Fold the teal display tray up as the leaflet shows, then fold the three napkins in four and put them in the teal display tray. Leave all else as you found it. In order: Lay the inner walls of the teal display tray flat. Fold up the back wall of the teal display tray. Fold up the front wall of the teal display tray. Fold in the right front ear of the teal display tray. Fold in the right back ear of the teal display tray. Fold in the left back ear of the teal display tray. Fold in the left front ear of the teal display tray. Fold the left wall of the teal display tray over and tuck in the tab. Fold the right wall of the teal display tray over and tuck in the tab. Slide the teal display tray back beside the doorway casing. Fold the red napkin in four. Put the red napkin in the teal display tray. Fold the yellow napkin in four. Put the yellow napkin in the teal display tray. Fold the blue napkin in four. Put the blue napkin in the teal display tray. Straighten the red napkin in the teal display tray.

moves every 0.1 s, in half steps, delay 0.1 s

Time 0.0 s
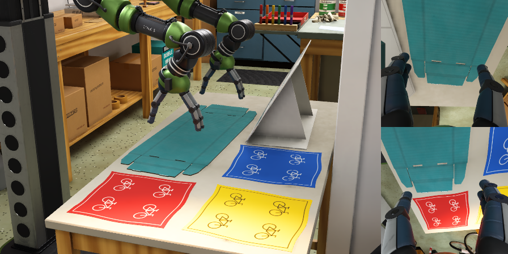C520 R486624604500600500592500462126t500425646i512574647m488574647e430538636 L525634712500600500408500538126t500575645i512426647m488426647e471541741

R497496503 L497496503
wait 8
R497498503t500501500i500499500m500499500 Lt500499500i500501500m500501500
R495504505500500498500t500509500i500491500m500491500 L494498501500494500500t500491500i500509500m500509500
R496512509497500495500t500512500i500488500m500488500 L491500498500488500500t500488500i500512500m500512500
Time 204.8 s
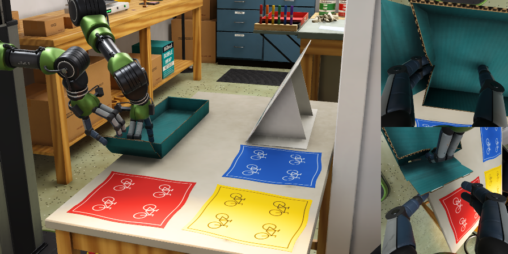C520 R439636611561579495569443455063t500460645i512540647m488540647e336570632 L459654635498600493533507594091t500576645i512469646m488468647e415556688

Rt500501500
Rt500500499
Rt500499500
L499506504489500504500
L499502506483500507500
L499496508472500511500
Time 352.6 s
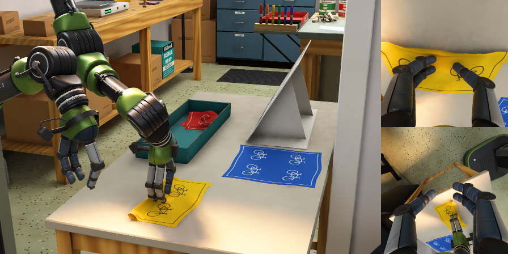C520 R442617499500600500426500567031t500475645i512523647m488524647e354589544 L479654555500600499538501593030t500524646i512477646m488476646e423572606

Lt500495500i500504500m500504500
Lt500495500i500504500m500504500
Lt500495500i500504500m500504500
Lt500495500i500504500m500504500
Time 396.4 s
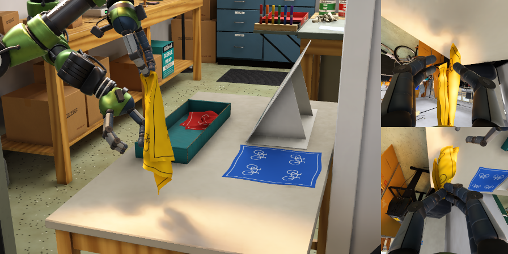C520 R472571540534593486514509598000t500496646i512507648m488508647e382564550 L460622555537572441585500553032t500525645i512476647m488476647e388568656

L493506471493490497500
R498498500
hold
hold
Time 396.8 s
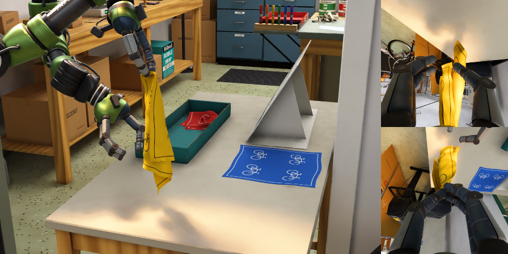C520 R472571540534593486514509599000t500496646i512507648m488508647e382564550 L459623551541570441582500557032t500525645i512476647m488476647e390568653

hold
L498500500
hold
L501500496
L505500493
L512500486
L517498481
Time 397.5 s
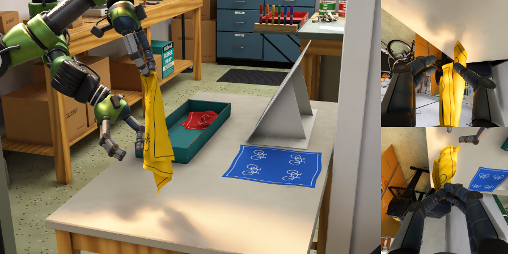C520 R472571540534593486514509599000t500496646i512507648m488508647e382564550 L460624551541570441582500557032t500525645i512476647m488476647e390569652

L520498474
L520498474
L517500472
L515500473
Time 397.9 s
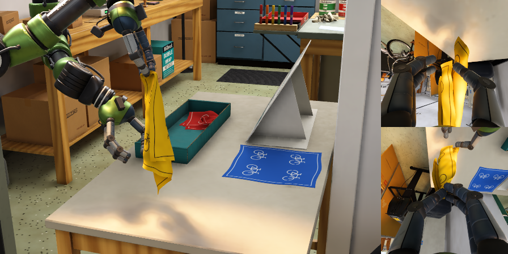C520 R472571540534593486514509599000t500496646i512507648m488508647e382564550 L464623547541570441582500557032t500525645i512476647m488476647e392569647

L511500472
L507498470
L502498475
L499498482
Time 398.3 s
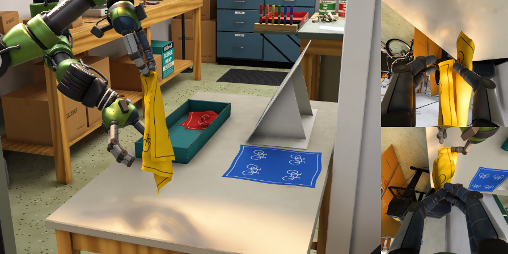C520 R472571540534593486514509599000t500496646i512507648m488508647e382564550 L466624541541570441582500557032t500525645i512476647m488476647e395568642

L498500490
hold
hold
L498498500
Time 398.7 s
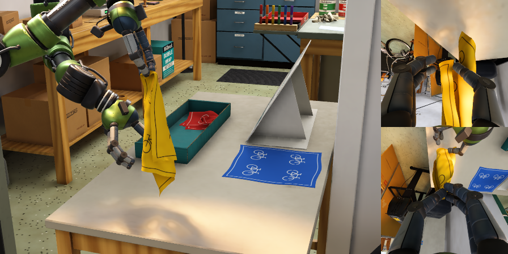C520 R472571540534593486514509599000t500496646i512507648m488508647e382564550 L466624540541570441582500557032t500525645i512476647m488476647e395568640

hold
hold
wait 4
L498498500500496500500t500507500i500493500m500493500
L498498500500492500500
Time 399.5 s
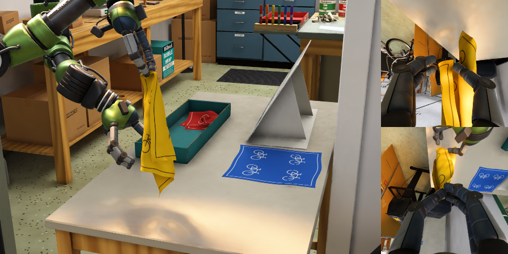C520 R472571540534593486514509599000t500496646i512507648m488508647e382564550 L466624540541570441582500557032t500525645i512476647m488476647e395568640

L498498500500486500500
L496498501500480498500
L496496499500476498500
L496496499500474500500
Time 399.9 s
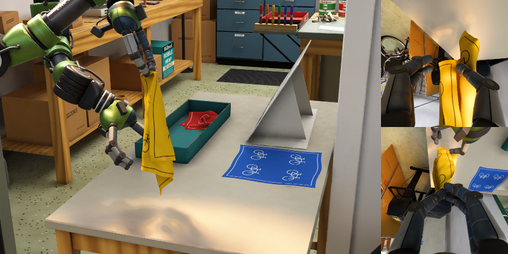C520 R472571540534593486514509599000t500496646i512507648m488508647e382564550 L466624540546569445577500564045t500532645i512469647m488469647e395568639

L497496496500474500500
L501496494500474500500
L502498491500474500500
L502496489500474500500
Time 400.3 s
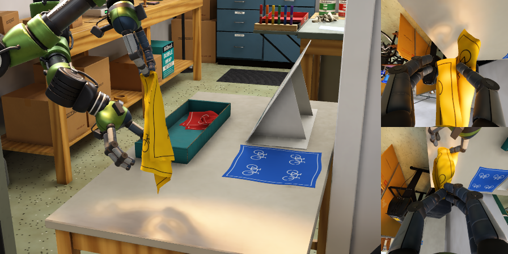C520 R472571540534593486514509599000t500496646i512507648m488508647e382564550 L466623539554569452566500575046t500532645i512469647m488469647e397567633

L504498489500474500500
L504498491500474500500
L505498493500478500500
L503498495500484500500
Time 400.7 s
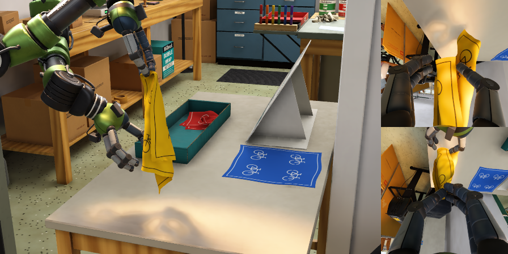C520 R472571540534593486514509599000t500496646i512507648m488508647e382564550 L467623537562569462552500585046t500532645i512469647m488469647e399565624

hold
hold
hold
hold
hold
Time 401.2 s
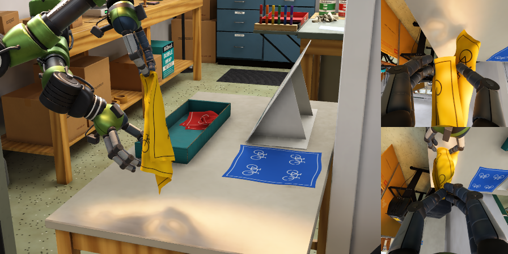C520 R472571540534593486514509599000t500496646i512507648m488508647e382564550 L468623537563569464549500587046t500532645i512469647m488469647e399564622

L498498502
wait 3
L502500502t500496500i500504500m500504500
L506500499i500505500m500505500
L509498496t500495500i500505500m500505500
L509498496t500495500i500505500m500505500
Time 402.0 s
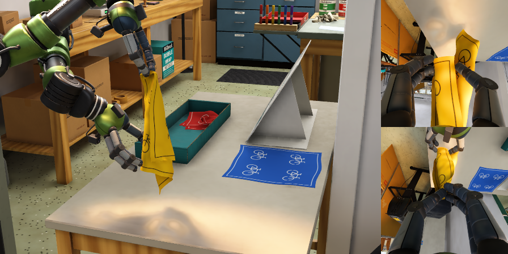C520 R472571540534593486514509599000t500496646i512507648m488508647e382564550 L469623537563569464549500587038t500528645i512473647m488473647e400564622

L507498497i500505500m500505500
L506498497t500496500i500505500m500505500
Lt500496500i500505500m500505500
L504498499t500496500i500505500m500505500
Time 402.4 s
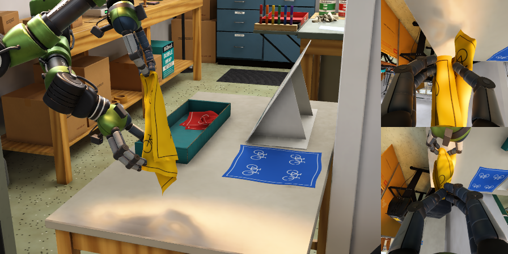C520 R472571540534593486514509599000t500496646i512507648m488508647e382564550 L470623536563569464549500587029t500524645i512478647m488478647e400564621

Lt500496500i500505500m500505500
L502498500t500496500i500505500m500505500
Lt500496500i500505500m500505500
Lt500496500i500505500m500505500
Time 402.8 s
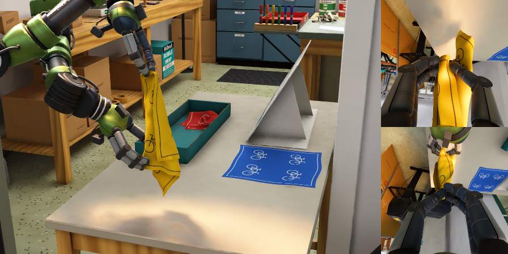C520 R472571540534593486514509599000t500496646i512507648m488508647e382564550 L471623536563569464549500587018t500519645i512484647m488484647e401564620

Lt500496500i500505500m500505500
Lt500496500i500505500m500505500
Lt500496500i500506500m500505500
Lt500496500i500506500m500505500
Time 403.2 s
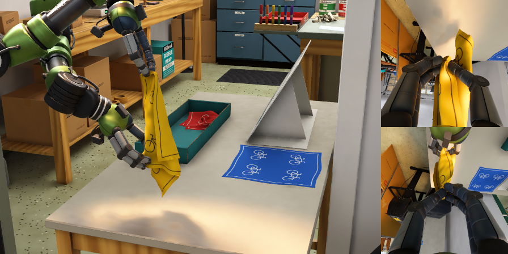C520 R472571540534593486514509599000t500496646i512507648m488508647e382564550 L471623536563569464549500587007t500514645i512490647m488490647e401564620

Lt500496500i500506500m500505500
Lt500496500i500506500m500505500
Lt500496501i500506500m500506500
Lt500496500m500506499
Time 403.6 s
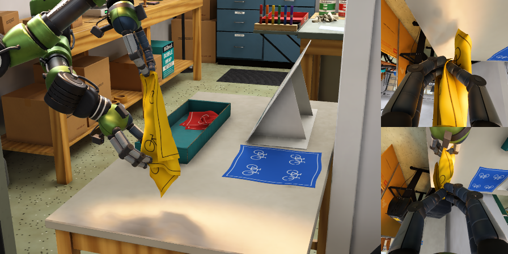C520 R472571540534593486514509599000t500496646i512507648m488508647e382564550 L471623536563569464549500587000t500510645i512496647m488495647e401564620

Lt500495500i500504499m500505500
Lt500493499
Lt500495498i500505498m500504498
Lt500491496i500508497m500508497
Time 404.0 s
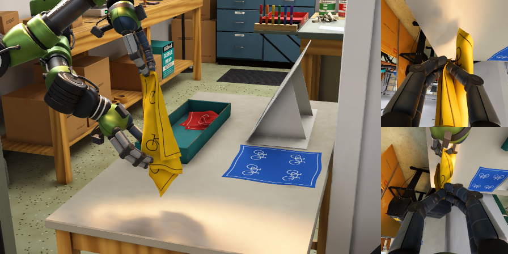C520 R472571540534593486514509599000t500496646i512507648m488508647e382564550 L471623536563569464549500587000t500509647i512496648m488496648e401564620

Lt500489495i500510496m500510496
Lm500509496
hold
hold
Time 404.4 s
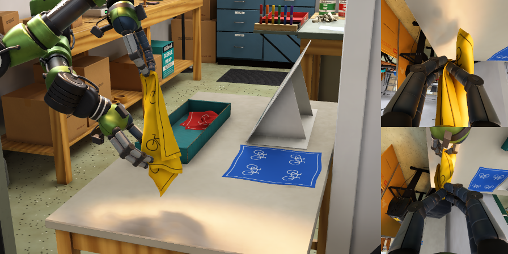C520 R472571540534593486514509599000t500496646i512507648m488508647e382564550 L471623536563569464549500587000t500509647i512497648m488497648e401564620

hold
hold
hold
hold
hold
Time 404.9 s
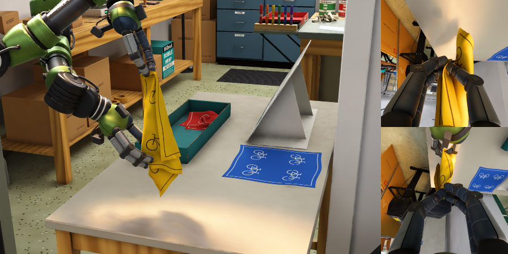C520 R472571540534593486514509599000t500496646i512507648m488508647e382564550 L471623536563569464549500587000t500509647i512497648m488497648e401564620

hold
R496500501 L484494513503506504500
R496504499502502500500 L468490524505512505500
R494504499 L455486533505518507500
R494504499504502497500 L452484535505518507500
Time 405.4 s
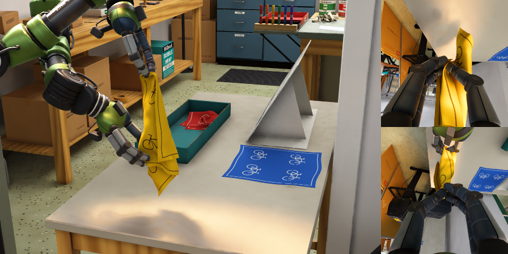C520 R472572540534593487515509598000t500496646i512507648m488508647e382564550 L468622538560571463553500585000t500509647i512497648m488497648e400565623

R494504501504502497500 L452484535503520507500
R494506499 L452486535505520505500
R494508499504502499500 L451488533505520505500
R491508498504502499500 L457490532505518507500
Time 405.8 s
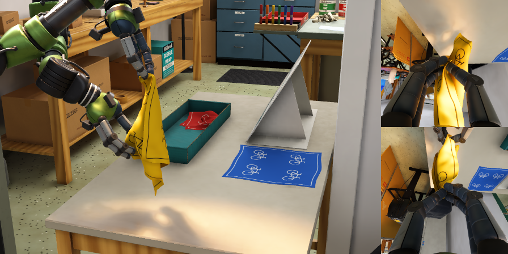C520 R471573540535593488516507598000t500496646i512507648m488508647e381565550 L459620544552575459562500578000t500509647i512497648m488497648e396567634

R489510498506502499500 L468494536510522508500
R485514497506502501500 L481494542514530510500
R481516495506504501500 L492496546516534511500
R479518496506504501500 L499496547516536511500
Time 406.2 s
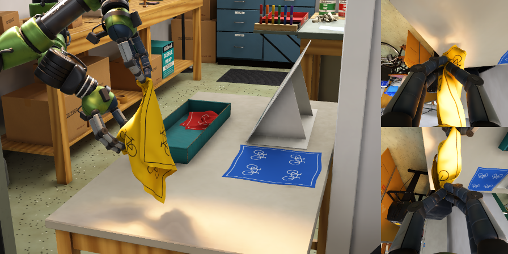C520 R470575539535593491517503598000t500496646i512507648m488508647e379565549 L454619550542580457573499568000t500509647i512497648m488497648e393568643

R479520496506504501500 L499498547516534511500
R479520496508504501500 L499498547518534509500
R481518495508504501500 L500498545518534509500
R481518495508504501500 L500496545518534509500
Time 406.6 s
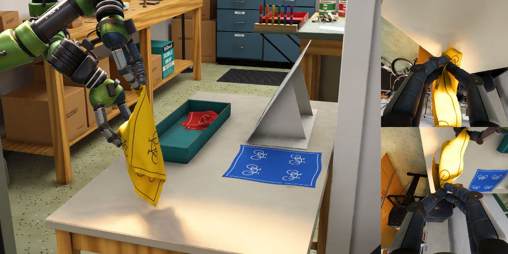C520 R466578538534594494520499598000t500496646i512507648m488508647e376566548 L453619558527587458586498551000t500509647i512497648m488497648e390569651

R481518495506504501500 L500496545518534511500
R481518495506504501500 L500496543518534511500
R481518497506504501500 L507490539518532509500
R482518499508504501500 L515484538519530505500
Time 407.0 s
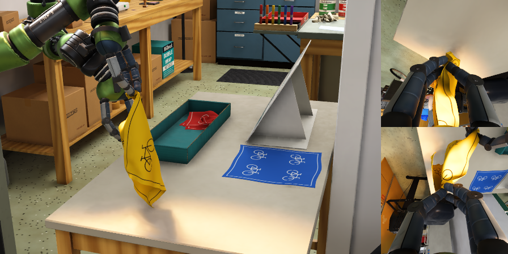C520 R463582538534594497522495597000t500496646i512507648m488508647e372567547 L453618565513592463595500532000t500509647i512497648m488498648e388568655

R482516501510504500500 L523476534518530501500
R484516503510504500500 L527476534518528501500
R484516503510502500500 L527474534518528501500
R484516503508502501500m500495498 L527474534518528501500
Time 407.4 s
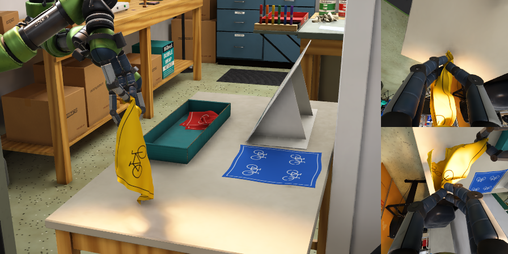C520 R461585538533594501524490596000t500496646i512507648m488508647e369567546 L457615572506596472599499515000t500509647i512498648m488498648e387568655

R484516503508502501500 L525474534518530501500
R482516503508504501500 L525476534518530501500
R482516503510504500500 L523478534520528500500
R482516503510504500500 L523474534520528500500
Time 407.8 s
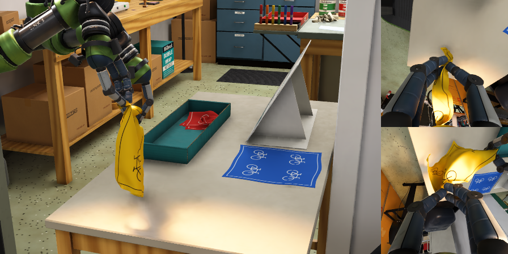C520 R458588538533594506526485595000t500496646i512507648m488508647e366568545 L462611578501598482600499498000t500509647i512498648m488498648e387568653

R484512501508504501500 L522468529520526498500
R486510501508502501500 L522460522518524499500
R486508503506502501500 L523454514518522497500
R489506504506502501500 L525450512519522494500
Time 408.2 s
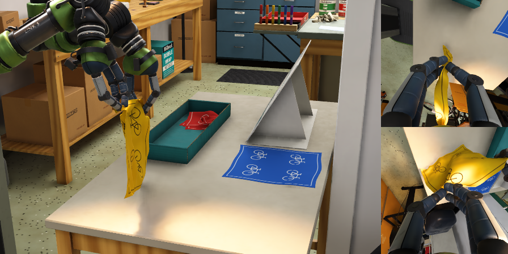C520 R456590539533594510528480594000t500496646i512507648m488508647e363568545 L466605583499600494598500482000t500509647i512498648m488498648e389569651

R489506504506504501500 L522452510519522494500
R489506504506504499500 L522450510519522494500
R489506504506504499500 L520450510517522495500
R489506504 L520452510517520495500
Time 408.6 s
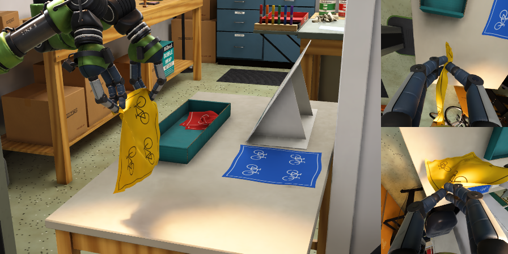C520 R454592539533593513530477593000t500496646i512507648m488508647e362568545 L470597585502600505595500469000t500509647i512498648m488497648e394569646

R491504504504502501500 L514468508511514496500
L507482505
L501494504502502500500
L498498502
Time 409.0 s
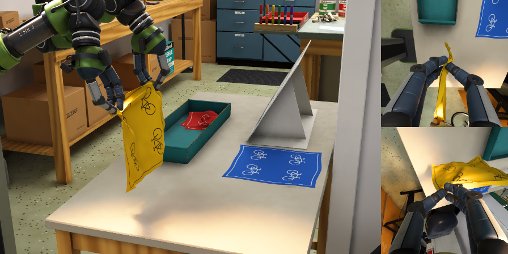C520 R453592540533593515531475592000t500496646i512507648m488508647e360568544 L473592586505599511592500462000t500509647i512498648m488497648e397568643

hold
hold
R498498500
hold
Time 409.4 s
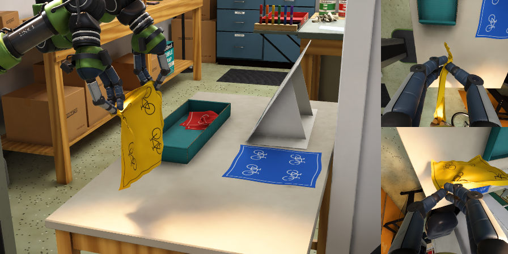C520 R453592540533593515531475592000t500496646i512507648m488508647e360568544 L473592586505599511592500462000t500509647i512498648m488497648e397568643

hold
hold
hold
hold
